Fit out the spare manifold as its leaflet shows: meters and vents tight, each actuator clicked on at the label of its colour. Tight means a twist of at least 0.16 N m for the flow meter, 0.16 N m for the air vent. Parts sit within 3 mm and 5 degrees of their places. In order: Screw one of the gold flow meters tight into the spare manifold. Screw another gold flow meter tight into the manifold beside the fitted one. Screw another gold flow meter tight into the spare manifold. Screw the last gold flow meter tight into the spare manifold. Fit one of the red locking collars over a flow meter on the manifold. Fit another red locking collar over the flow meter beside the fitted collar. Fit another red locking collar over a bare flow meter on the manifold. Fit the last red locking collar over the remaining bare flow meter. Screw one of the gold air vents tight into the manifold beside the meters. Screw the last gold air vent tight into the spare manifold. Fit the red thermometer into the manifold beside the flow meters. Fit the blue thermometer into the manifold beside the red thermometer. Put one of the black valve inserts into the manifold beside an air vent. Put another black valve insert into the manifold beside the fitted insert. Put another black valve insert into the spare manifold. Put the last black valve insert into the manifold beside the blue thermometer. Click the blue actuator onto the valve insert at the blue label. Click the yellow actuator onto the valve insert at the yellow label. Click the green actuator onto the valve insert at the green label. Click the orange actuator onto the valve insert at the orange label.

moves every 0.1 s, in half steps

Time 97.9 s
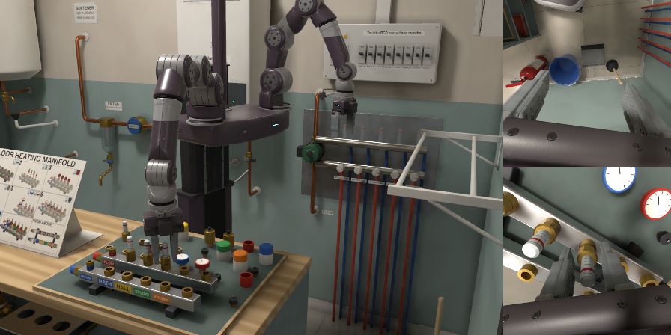C516 R451643519500600500591500541035e457527556 L591594673500600500565500576094e557478690

R499498502500380500500
R499498502500382500500
R499498502500382500500
R501496503500380500500
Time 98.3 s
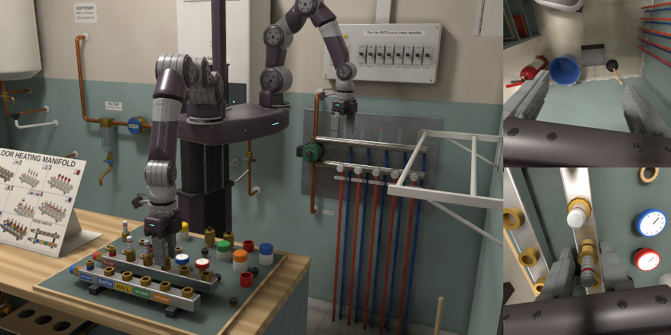C516 R451643519500600501529499596035e457527555 L591594673500600500565500576094e557478690

R499498502500380500500
R499498502498380499500
R499498504498382499500
R500496504500382500500
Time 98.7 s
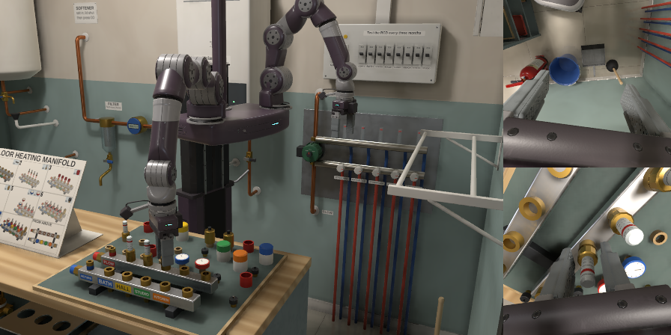C516 R451643519500600500446500584035e457527555 L591594673500600500565500576094e557478690

R500498504500394500500
R499498502500420500500
R499498502498452499465
R499498502498478499500
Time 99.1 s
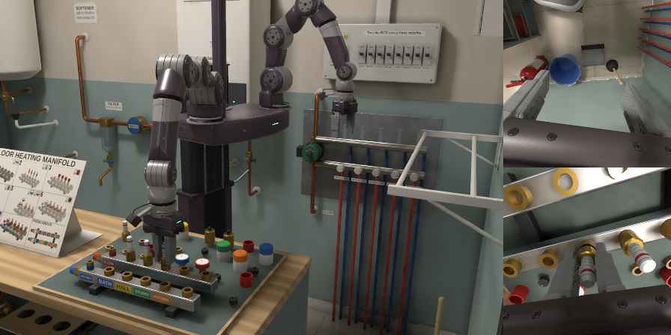C516 R451644519500600500412500547024e457527555 L591594673500600500565500576094e557478690

hold
hold
R499498504500516500500
R499498504500544500500
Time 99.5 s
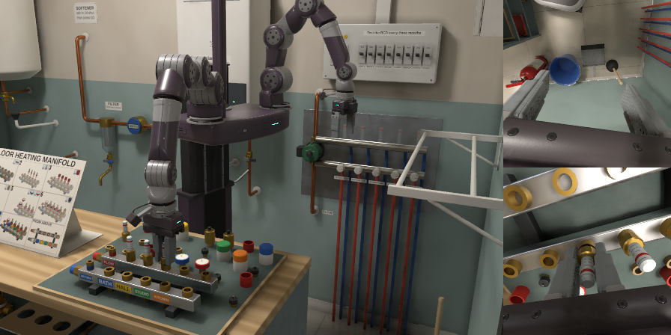C516 R451644519500600500415500553023e457527555 L591594673500600500565500576094e557478690

R499498504500574500500
R498498506500600500500
R498498506500614500500
R500498504500618500500
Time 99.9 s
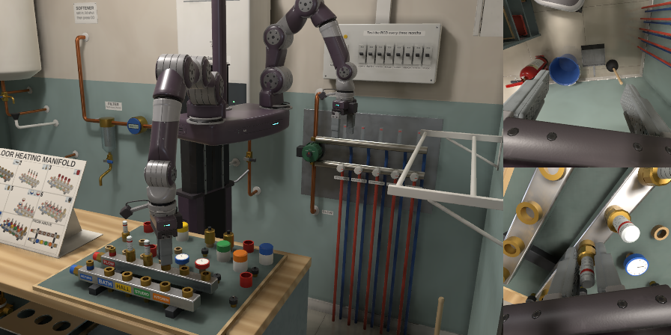C516 R451644519500600500472500596023e456527556 L591594673500600500565500576094e557478690

R500498504500618500500
R500498504500618500500
R500498504500620500500
R499498504500620500500
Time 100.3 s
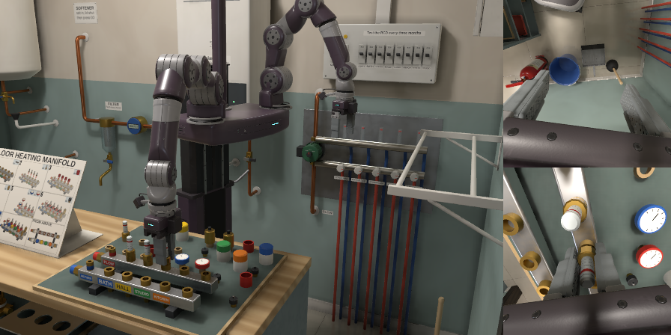C516 R451644519500600500554500584023e457527556 L591594673500600500565500576094e557478690

R499498502500620500500
R499498502500620500500
R499498502500618500500
R499498502500618500500
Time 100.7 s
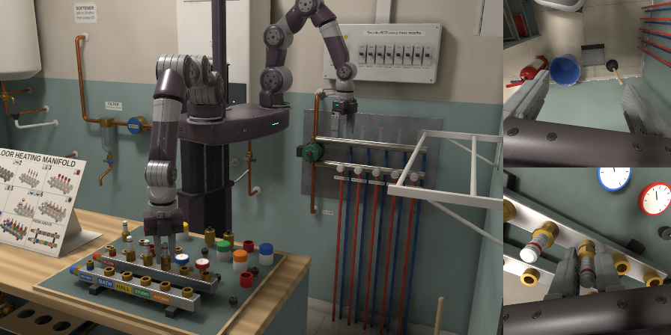C516 R451644519500600500599500514023e457527556 L591594673500600500565500576094e557478690

R499498502500618500500
R499498502500620500500
R499498502500620500500
R499498504500620500500
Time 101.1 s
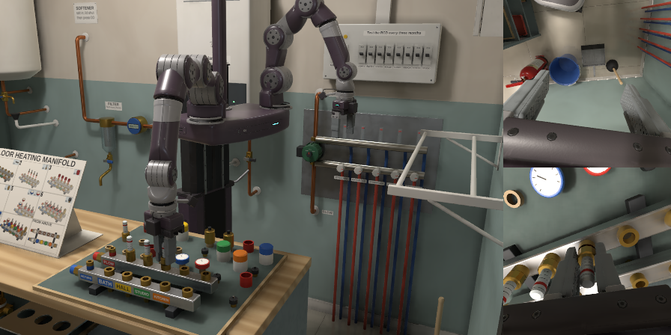C516 R452644519500600500575500434023e457527556 L591594673500600500565500576094e557478690

R499498504500620500500
R497498503500620500500
R497498503500618500500
R497498503500618500500
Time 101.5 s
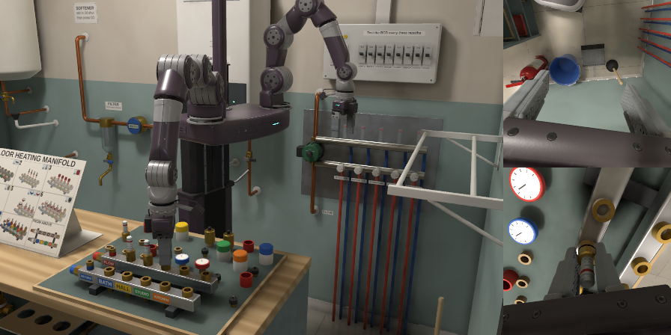C516 R452644519500600500498500400023e457527556 L591594673500600500565500576094e557478690

R497498503500618500500
R497498503500620500500
R497498503500620500500
R499498504500620500500
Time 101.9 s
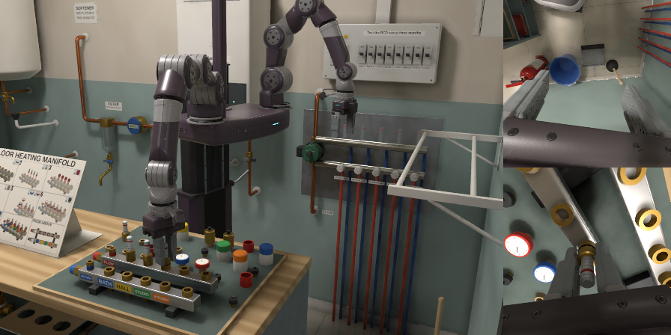C516 R452644519500600500423500436023e457527556 L591594673500600500565500576094e557478690

R499498504500604500500
R499498504500580500500
R497498503500550500500
R499498504500522500500
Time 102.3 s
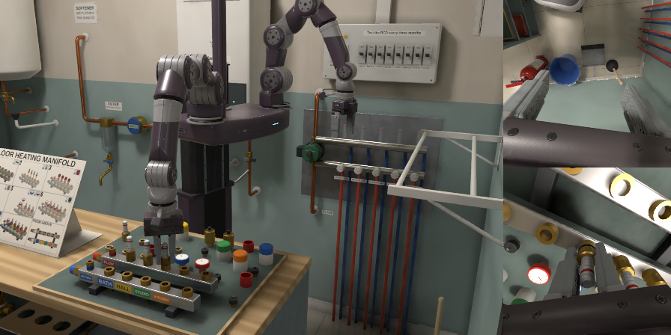C516 R451644519500600500402500482023e457527556 L591594673500600500565500576094e557478690

R499498504500506500500
hold
hold
R499498504500500500515
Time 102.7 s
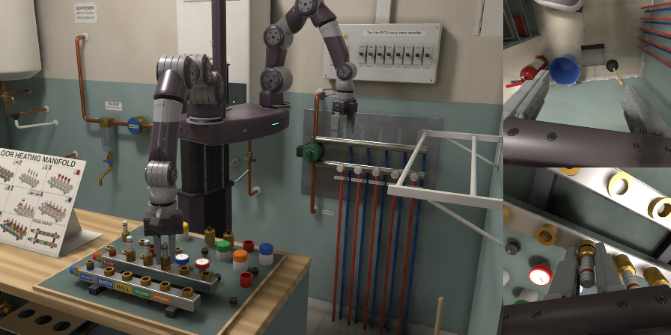C516 R451644519500600500402500483023e457527556 L591594673500600500565500576094e557478690

R499498504500500500512
hold
hold
R499496502500484500500
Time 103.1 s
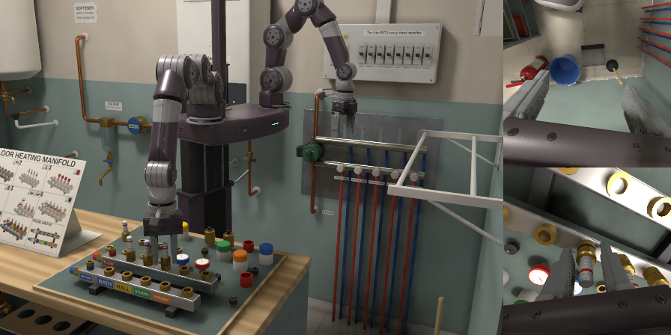C516 R451644519500600500402500482035e457528556 L591594673500600500565500576094e557478690

R501496503500456500500
R501496503500426500500
R501498503500400500500
R499498504500386500500
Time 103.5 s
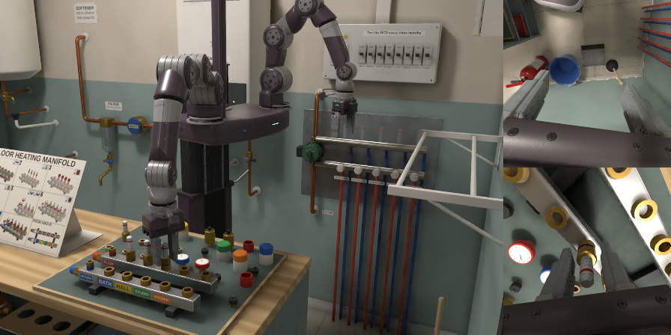C516 R451644519500600500428500431035e457528556 L591594673500600500565500576094e557478690

R499498504500382500500
R499496504500380500500
R499496502500380500500
R500498504501382498500
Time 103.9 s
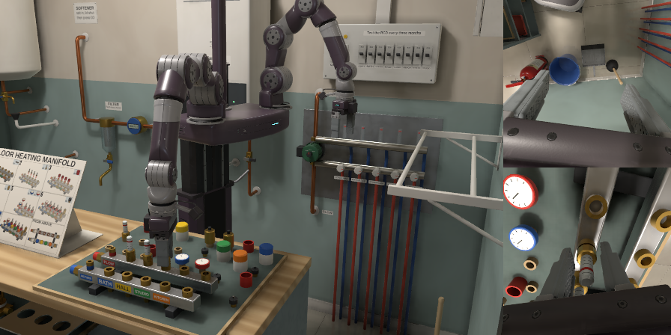C516 R451644519499600500506500400035e457527556 L591594673500600500565500576094e557478690

R500498504501380498500
R499496504500382500500
R499496502500382500500
R501498503500380500500
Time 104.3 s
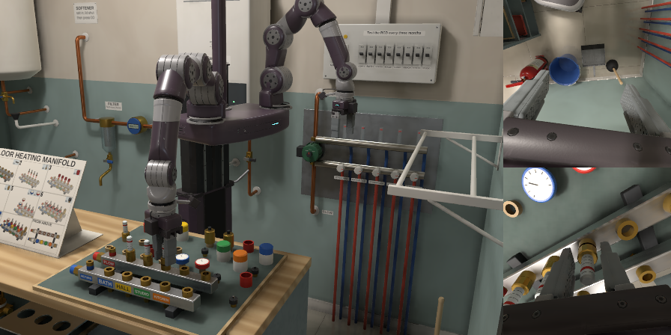C516 R451644519500600500579500439035e457527556 L591594673500600500565500576094e557478690

R501498503500380500500
R501496503500380500500
R500496504500382500500
R499498504500382500500
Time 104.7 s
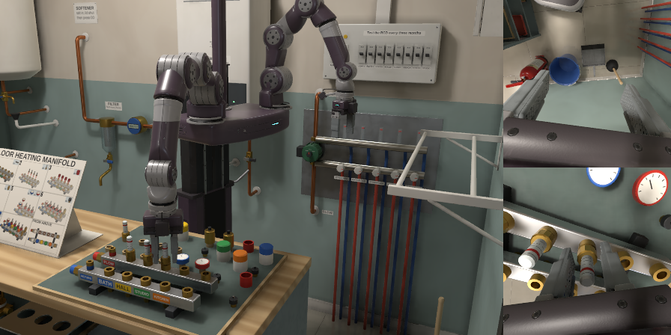C516 R451644519500600500598500520035e457527556 L591594673500600500565500576094e557478690

R499498502500382500500
R499498502500380500500
R501498503500380500500
R499498502500380500500
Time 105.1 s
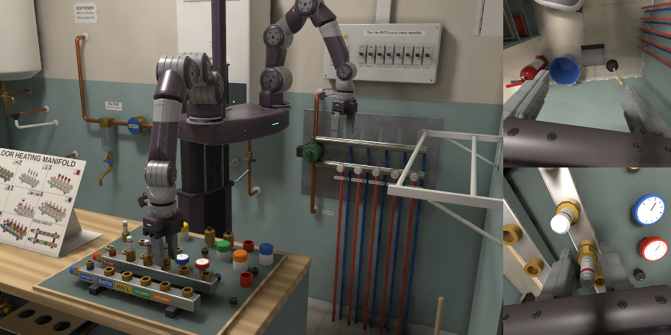C516 R451644519500600500548500588035e457528556 L591594673500600500565500576094e557478690

R499496502500382500500
R499498504500382500500
R500498504498380499500
R500498504498380499500
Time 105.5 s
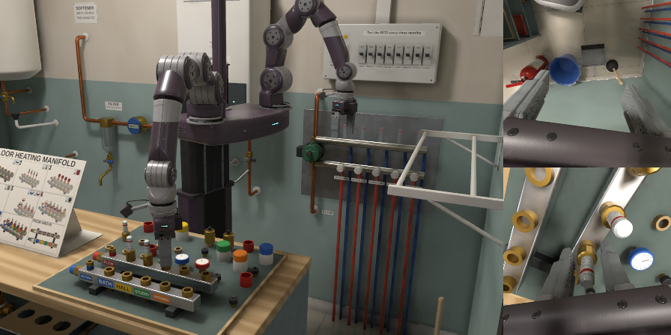C516 R451644519500600500465500594035e457528557 L591594673500600500565500576094e557478690

R501496503500382500500
R501496503500396500500
R499498502500420500500
R499498504498450499465
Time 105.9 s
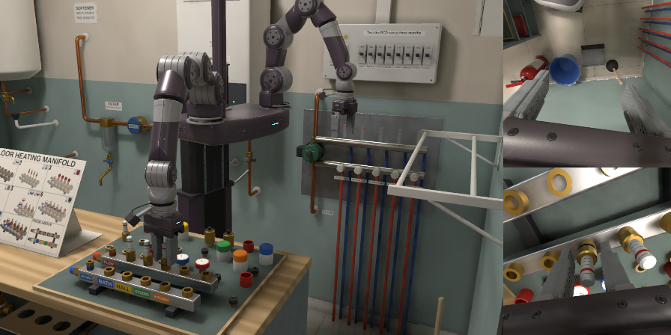C516 R451644519500600501414500551035e457528557 L591594673500600500565500576094e557478690

R499498504498478499500
hold
R499496502500500500500
R499496502500516500500
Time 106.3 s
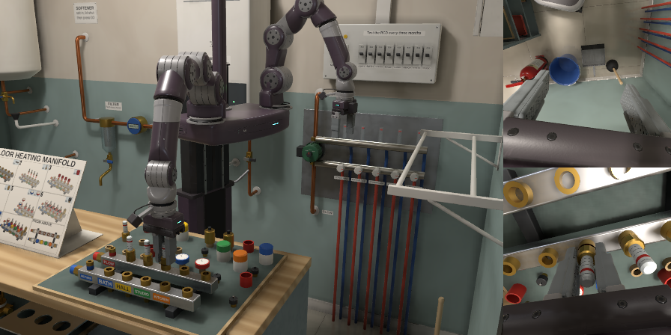C516 R451644519500600500412500547023e457528557 L591594673500600500565500576094e557478690

R499496504500544500500
R499496504500574500500
R499498504500600500500
R499498504500614500500
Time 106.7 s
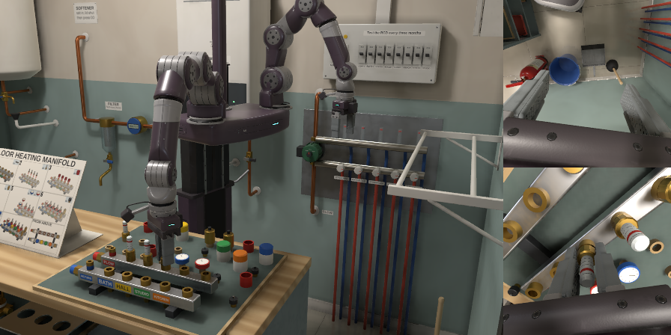C516 R451644519500600500452500588023e457528557 L591594673500600500565500576094e557478690

R499498504500618500500
R499498504500620500500
R499498504500620500500
R499498504500620500500
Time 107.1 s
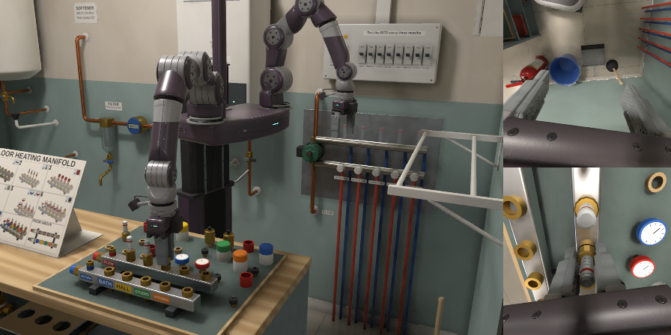C516 R451644519500600500536500593023e457528557 L591594673500600500565500576094e557478690

R499498504500618500500
R499498504500618500500
R499498504500620500500e500496494 Le500502500
R499498504500620500500
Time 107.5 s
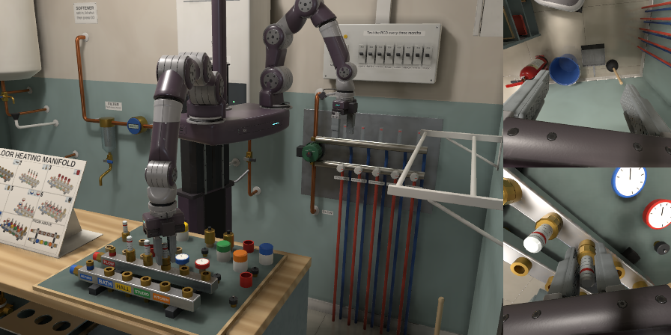C516 R451644519500600500594500534023e457528556 L591594673500600500565500576094e557478690

R499496504500618500500
R499496504500618500500
R499498504500618500500
R499498504500620500500
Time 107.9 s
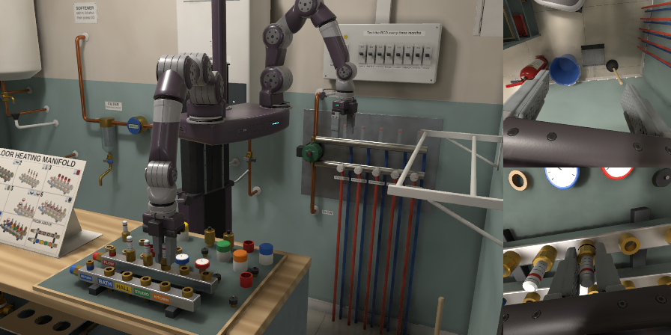C516 R451644519500600500587500451023e457527556 L591594673500600500565500576094e557478690

R499498504500620500500
R499498504500620500500
R499498502500620500500
R497498501500620500500
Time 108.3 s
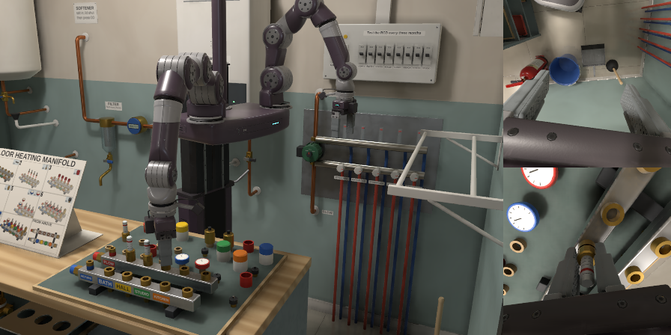C516 R451644519500600500519500402023e457528556 L591594673500600500565500576094e557478690

R497496501500618500500
R497496501500618500500
R497498501500620500500
R497498501500620500500
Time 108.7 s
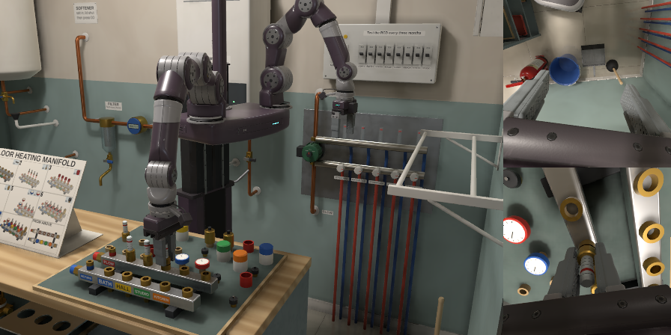C516 R451644519500600500438500421023e457528556 L591594673500600500565500576094e557478690

R497498501500620500500
R497498501500604500500
R497498501500578500500
R497498501500550500500
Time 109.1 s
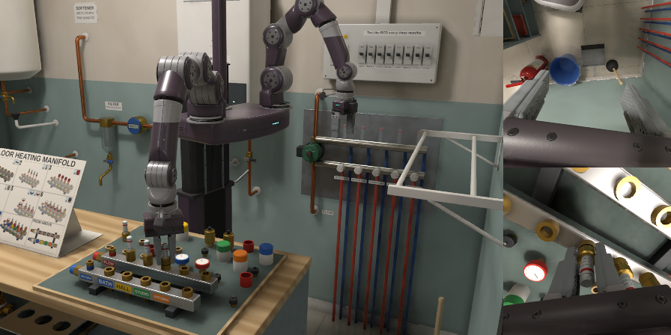C516 R451644519500600500403500477023e457528556 L591594673500600500565500576094e557478690

R497498501500522500500
R497498501500506500500
hold
hold
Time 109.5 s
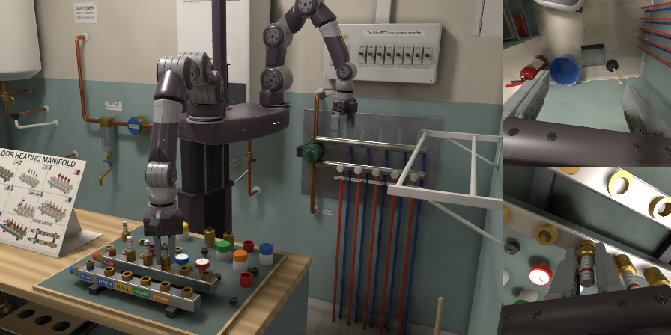C516 R451644519500600500401500483023e457528556 L591594673500600500565500576094e557478690

R497498501500498500515
R497498501500498500512
R499498504
hold
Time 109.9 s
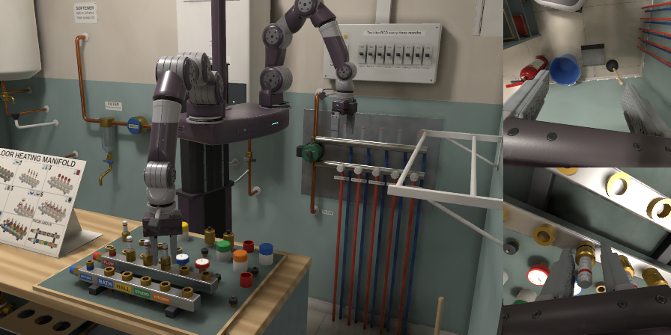C516 R451644519500600500402500482035e457528556 L591594673500600500565500576094e557478690

R500496504500484500500
R501496503500458500500
R501498503500426500500
R501498503498400499500
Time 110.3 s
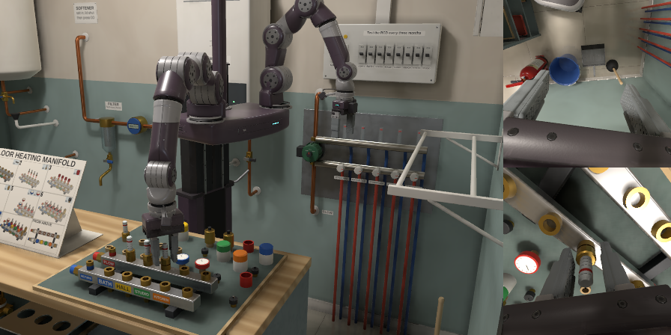C516 R451644519500600501415500447035e457528556 L591594673500600500565500576094e557478690

R500498504498386499500
R499496504500384500500
R499496502500380500500
R499498502500380500500
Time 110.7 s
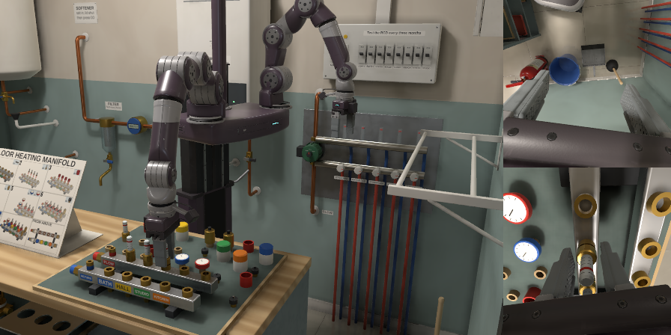C516 R451644519500600500484500401035e457528557 L591594673500600500565500576094e557478690

R501498503500382500500
R501498503500382500500
R501496503500380500500
R499496502500380500500
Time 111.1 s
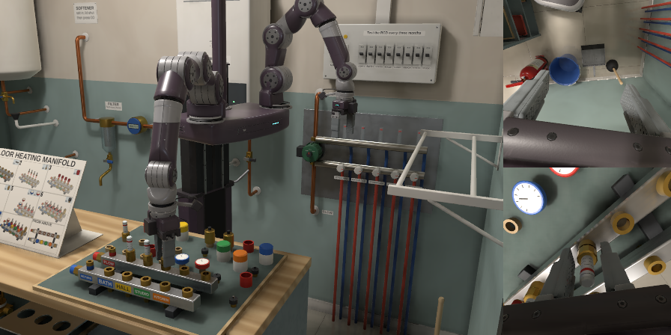C516 R451644519500600500564500423035e457528557 L591594673500600500565500576094e557478690

R499496502500382500500
R499498502500380500500
R500498504500380500500
R500496504500380500500
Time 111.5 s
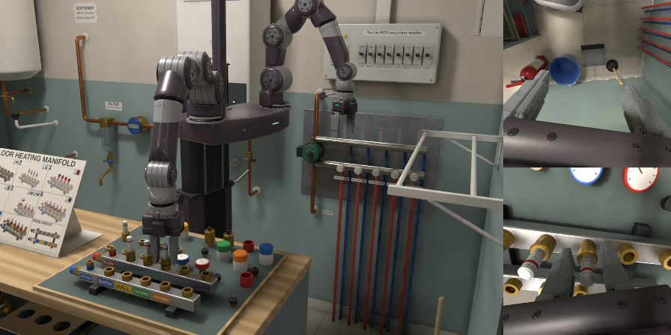C516 R451644519500600500600500499035e457528557 L591594673500600500565500576094e557478690

R500496504500382500500
R499498504500382500500
R499498502500380500500
R499498502500380500500
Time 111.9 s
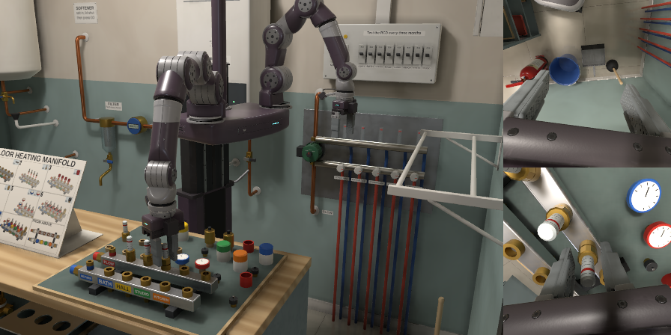C516 R451644519500600500566500575035e457528557 L591594673500600500565500576094e557478690

R501498503500380500500e500496494 Le500502500
R500498504500382500500
R499496502500382500500
R499498502500382500500
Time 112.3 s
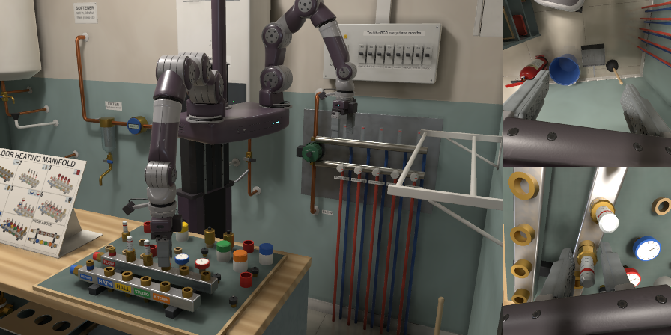C516 R451644519500600501486499599035e457528556 L591594673500600500565500576094e557478690

R499498502498380499500
R500498504498380499500
R500496504500396500500
R501496503500420500500
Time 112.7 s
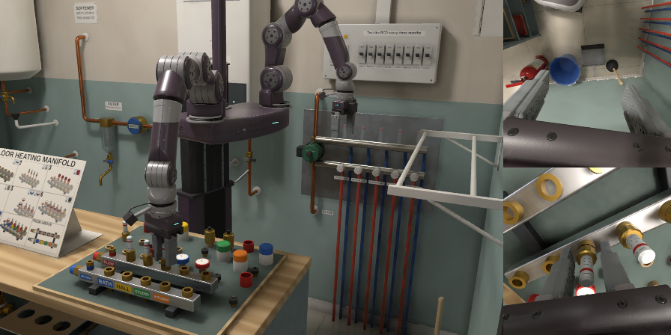C516 R451644519500600501420500560035e457528556 L591594673500600500565500576094e557478690

R499498502498450499465
R499498502498478499500
hold
hold
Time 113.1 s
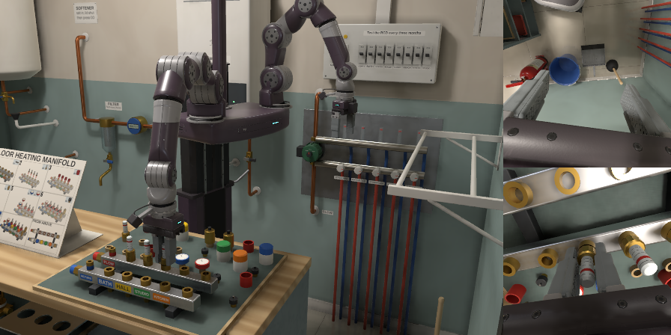C516 R451644519500600500411500546023e457528556 L591594673500600500565500576094e557478690

R499496504500516500500
R499496504500544500500
R499496504500574500500
R499496502500600500500
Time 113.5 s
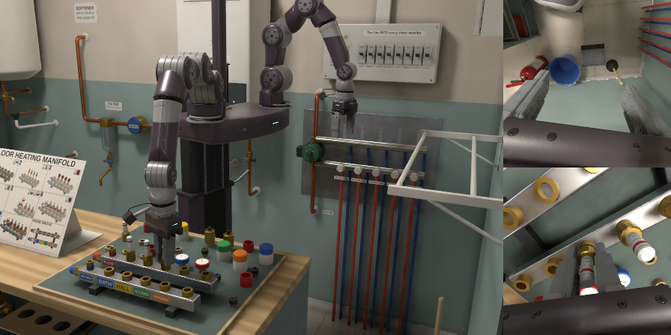C516 R451644519500600500435500576023e457528556 L591594673500600500565500576094e557478690

R499498502500614500500
R499498502500618500500
R499498502500618500500
R499498502500618500500
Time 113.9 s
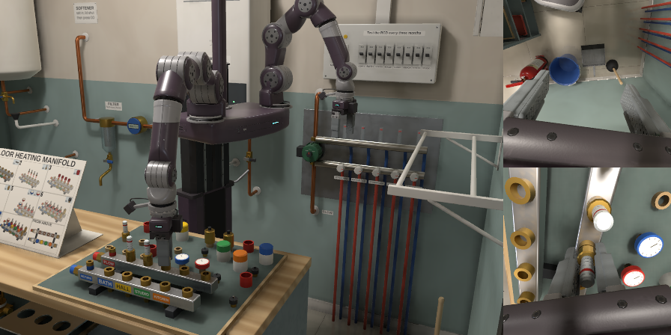C516 R451644519500600500514500599023e457528556 L591594673500600500565500576094e557478690

R499498502500620500500
R499498502500620500500
R499498502500620500500
R499498502500620500500
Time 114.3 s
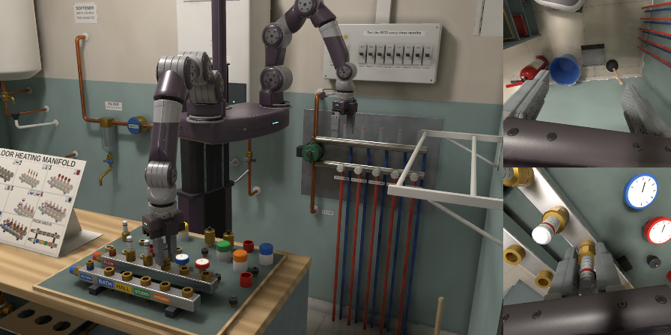C516 R451644519500600500585500553023e457528556 L591594673500600500565500576094e557478690

R499496502500620500500
R499496502500618500500
R499496502500618500500
R497496501500618500500
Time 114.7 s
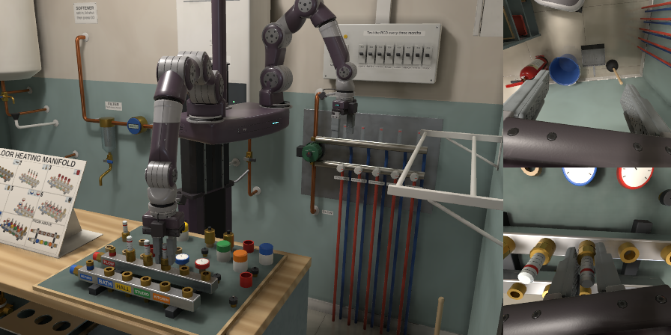C516 R451644519500600500596500471023e457528556 L591594673500600500565500576094e557478690

R497496501500620500500
R497496501500620500500
R499496502500620500500
R499496502500618500500
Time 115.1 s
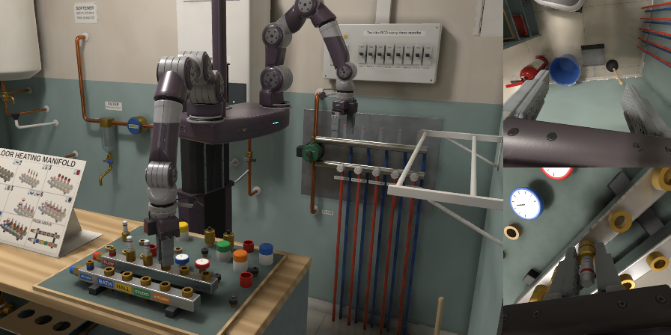C516 R451644519500600500540500408023e457528556 L591594673500600500565500576094e557478690

R499496502500618500500
R497498501500618500500
R497498501500620500500
R497498503500620500500
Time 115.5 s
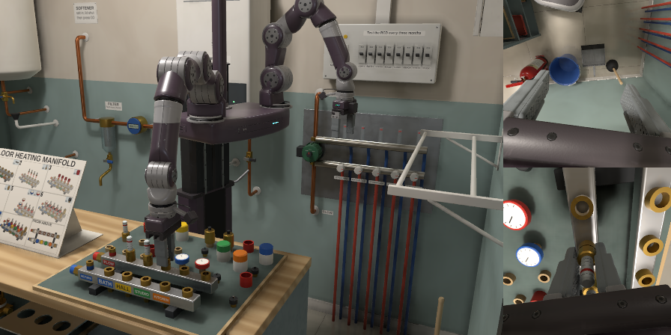C516 R451644519500600500457500410023e457529556 L591594673500600500565500576094e557478690

R497496503500618500500
R499496504500620500500
R499496504500606500500
R499496504500580500500
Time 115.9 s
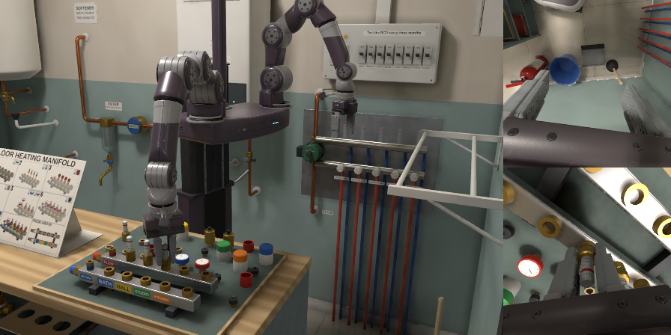C516 R451645519500600500405500467023e457528557 L591594673500600500565500576094e557478690

R499496504500550500500
R499496504500522500500
hold
hold
